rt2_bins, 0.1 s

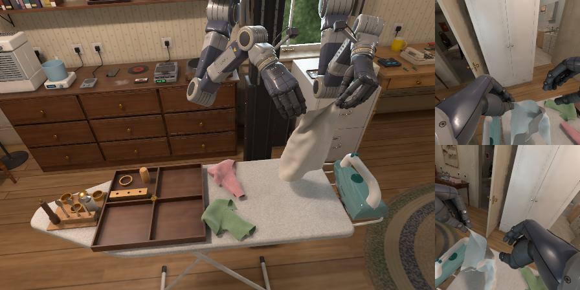R 502 -43 1248, 14 43 -89, 98 6 18, 25, tips 15 28 125, 21 69 127, 4 68 126, -13 67 124, -30 71 112. L 504 80 1255, 17 -50 -85, -98 -9 -15, 0, tips 15 -40 126, 23 -50 126, 4 -49 127, -13 -47 122, -28 -49 109. Base. Camera 1123 -302 1649, -77 3 -64, 8 100 -5

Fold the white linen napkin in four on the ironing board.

0 128 118 128 132 129 128 98 128 129 128 128 131 128 128 130 128 129 127 127 128 128 128 127 127 128 128 128 128 255 128 128 128 128 128 128 128 128 128 128 128 128 128 128 128 128 128 128
